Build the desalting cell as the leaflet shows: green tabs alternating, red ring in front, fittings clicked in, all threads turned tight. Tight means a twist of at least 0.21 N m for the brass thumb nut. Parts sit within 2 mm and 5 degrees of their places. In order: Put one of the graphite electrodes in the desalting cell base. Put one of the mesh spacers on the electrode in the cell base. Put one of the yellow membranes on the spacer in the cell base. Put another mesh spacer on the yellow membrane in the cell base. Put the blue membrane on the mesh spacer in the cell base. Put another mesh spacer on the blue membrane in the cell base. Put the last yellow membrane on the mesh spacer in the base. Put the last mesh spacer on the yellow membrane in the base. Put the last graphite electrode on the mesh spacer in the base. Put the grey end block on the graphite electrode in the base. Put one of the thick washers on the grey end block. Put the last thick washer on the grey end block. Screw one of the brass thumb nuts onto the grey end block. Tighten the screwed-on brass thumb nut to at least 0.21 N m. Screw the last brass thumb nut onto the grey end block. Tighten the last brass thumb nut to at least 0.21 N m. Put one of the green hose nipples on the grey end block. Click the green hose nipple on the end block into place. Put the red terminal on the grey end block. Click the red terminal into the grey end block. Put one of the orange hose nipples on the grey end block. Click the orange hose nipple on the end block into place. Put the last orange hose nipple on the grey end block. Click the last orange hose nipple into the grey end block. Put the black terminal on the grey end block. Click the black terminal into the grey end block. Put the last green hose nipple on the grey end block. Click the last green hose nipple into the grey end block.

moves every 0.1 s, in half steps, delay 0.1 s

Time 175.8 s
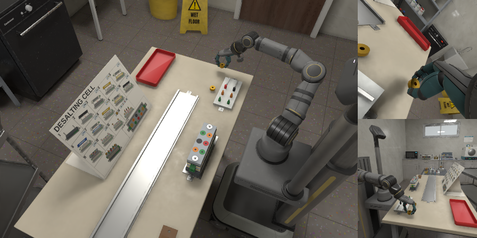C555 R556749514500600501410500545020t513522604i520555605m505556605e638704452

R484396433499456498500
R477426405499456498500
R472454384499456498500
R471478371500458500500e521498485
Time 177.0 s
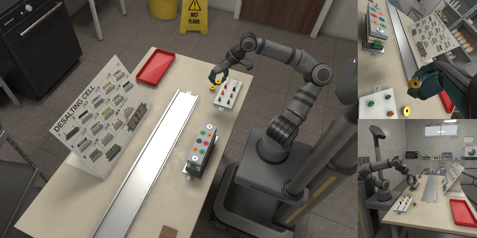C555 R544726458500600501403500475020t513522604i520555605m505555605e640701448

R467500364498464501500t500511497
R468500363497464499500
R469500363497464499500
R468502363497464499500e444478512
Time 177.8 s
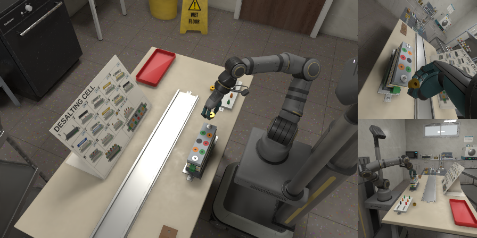C555 R533726413500600501422501437020t512522604i520555605m505555605e626695451

R495512484
hold
hold
hold
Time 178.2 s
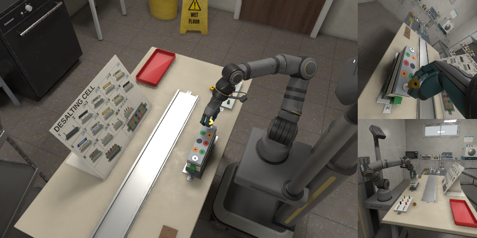C555 R532729408500600500425500434020t512522604i520555605m505555605e624695451

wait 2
R501502502t501515496i499493498m500493497
R503506501498500501500t501516496i499492498m500492497
R501508502t501517495
R501508502
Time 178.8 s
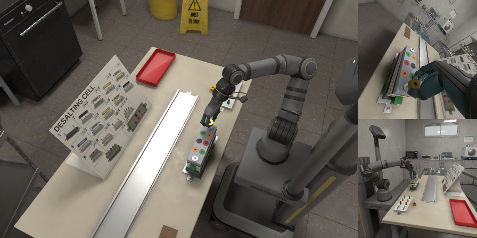C555 R533729408500600499425499434020t512522604i520555605m505555605e624695451

hold
R498502501
hold
R499500498
R500500500
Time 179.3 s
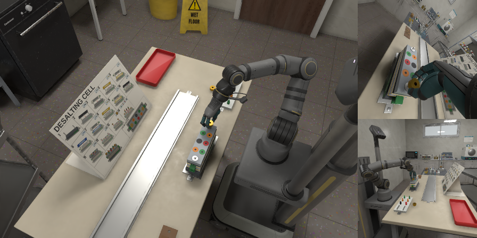C555 R533730408499600499425499434020t512522604i520555605m505555605e624696452

R503502501
R501502502
R499502503
hold
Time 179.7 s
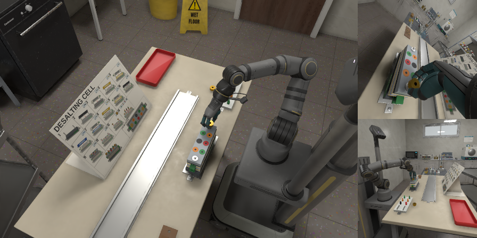C555 R533731408499600499425499434020t512522604i520555605m505555605e625696452

R498502501
hold
hold
hold
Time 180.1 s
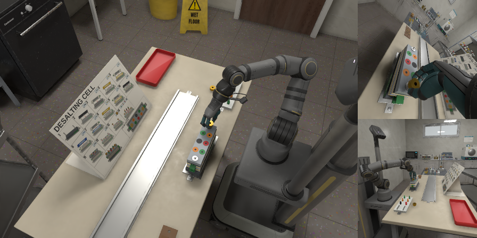C555 R533731408499600499425499434020t512522604i520555605m505555605e625696452

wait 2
R498504501
R498508501498506501500
R500506500500544500500
R500502500500586500500e562454412
R499502498500618500500
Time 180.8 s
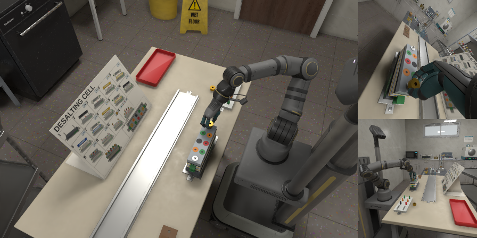C555 R533732408499600499421498439020t512522604i520555605m505555605e626695450

R497504499500630500500e551440357
R498504501500634500500
R498504501500626500500t503516496i498492498
R498504501498590501500
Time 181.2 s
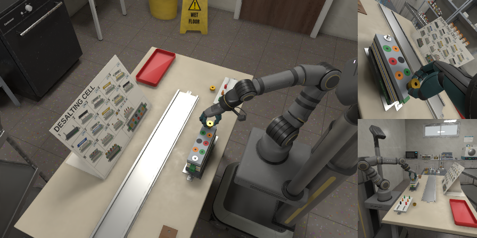C555 R533732408499600500400499508019t511523604i520554605m505556605e636685427

hold
R499502503500516500500
hold
hold
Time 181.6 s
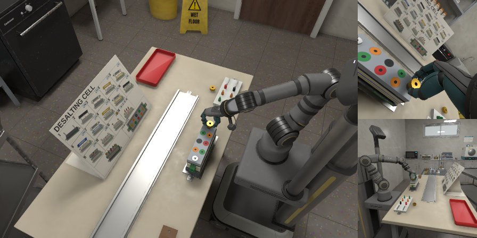C555 R533732408498600501411498546019t512523604i520554605m505556605e634681416

R498502504499500498500t502512497i499494498m500493497
R496500505498498497500t501504499i500498499m500498499
R489500509t500499500i500501500m500501500
R483500510i500502500m500502500
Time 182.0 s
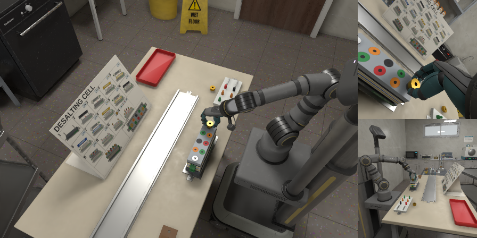C555 R532732408499600501411499546020t512521605i520554605m505555605e634681416

R477500504499494498500t500500499i500503501m500503501
R474500495500490500500t500502499i500503500m500504500
R470500492500486500500t500501499i500507500m500506500
R467498496498484501500t501504500
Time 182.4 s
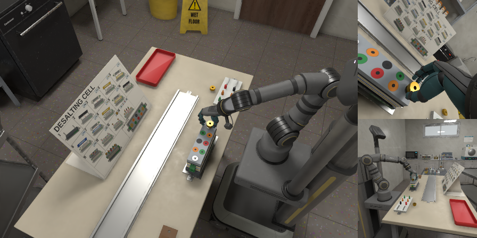C555 R530732409501600501410500544032t511512605i520557605m505558605e631679415

R468498505498484501500t502507499
R470498513498484501500t501510499
R478500522500484500500t499513499
R487498529500484500500t496512499e497502518
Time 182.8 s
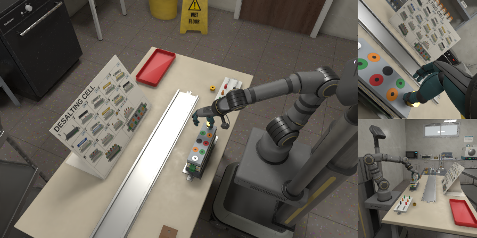C555 R525732408500600500407500536040t516509605i520563605m505563605e627678415

R499500531500484500500t494510499e509506523
R511500526498484501500t491505499
R522500517498482501500t492500500
R527500510500482500500t493496501
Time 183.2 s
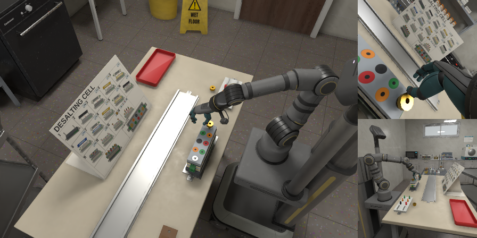C555 R524732412500600500404500528025t516525603i520563605m505563605e627678418

R530500499500482500500t495492501
R528500488500484500500t497489502
R522500478500484500500t500487502
R514500473500484500500t503488502
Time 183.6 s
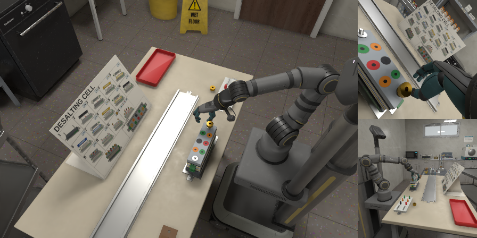C555 R528732413500600500402500519026t507524603i520563605m505563605e632681421

R501500469498484501500t506491501
R492500470498484501500t508495501
R480500474498484501500t508498500
R474498483500484500500t508502500
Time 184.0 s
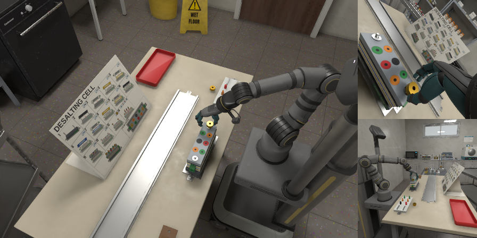C555 R530732409500600501401500511039t507511604i520563605m505563605e633682423

R470498492499484498500t507506500
R469498502499484498500t505509500
R474498511498484501500t501512500
R479498519498484501500t498513500
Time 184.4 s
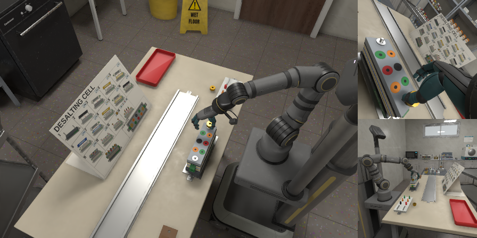C555 R525732406501600501400501501043t518506605i520563605m505563605e628680423

R490500527498484501500t495512499
R501500530500484500500
R513500527500484500500t491502500
R523502519500482500500t489497501
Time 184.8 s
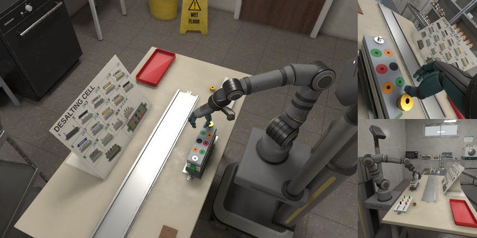C555 R523732408500600500400500493026t521524603i520563605m505563605e626680425

R528502509498482501500t489492501
R532502500498482501500t491487502
R528502488500484500500t496484502
R523502480500484500500t500484502
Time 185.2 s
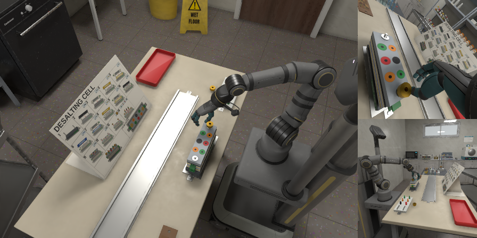C555 R527732411500600500401500484023t508526603i520563605m505563605e630683429

R512500472500484500500t504488501e500508521
R503500470499484498500t507493501
R493500472499484498500t508498500
R481500476498484501500t506501500
